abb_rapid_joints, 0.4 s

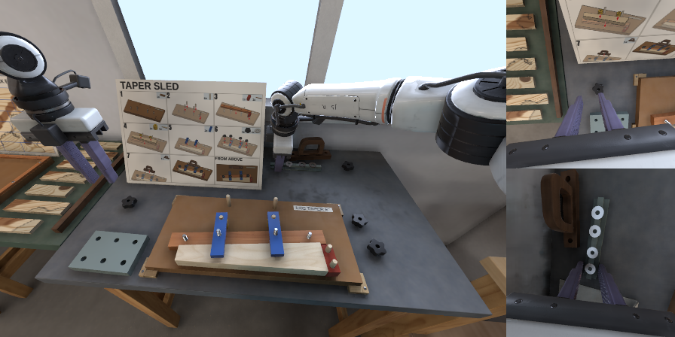R joints 101 6 -117 58 -80 65 -37, 644 -65 20, 28 -2 -96, -96 5 -28, 35. L joints 121 61 -117 93 104 -90 32, 469 379 113, 0 0 -100, 5 -100 0, 35. Torso joints 325. Base. Camera 153 3 440, 74 3 -67, 3 -100 0
T_ROB_R: MoveAbsJ [101.0,6.1,-117.1,57.7,-79.6,65.0,-36.5], vmax, fine, tool0;
T_ROB_R: g_MoveTo 35.0;
T_ROB_L: MoveAbsJ [121.2,61.3,-117.0,93.3,104.2,-90.0,31.6], vmax, fine, tool0;
T_ROB_L: g_MoveTo 35.3;
Set_torso [324.8];
Set_base [0.0,0.0,0.0];

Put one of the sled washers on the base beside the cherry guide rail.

T_ROB_R: MoveAbsJ [100.9,6.4,-116.9,57.6,-79.5,64.8,-36.8], vmax, fine, tool0;
T_ROB_R: g_MoveTo 0.0;
T_ROB_L: MoveAbsJ [121.1,61.3,-117.0,93.2,104.2,-90.0,31.6], vmax, fine, tool0;
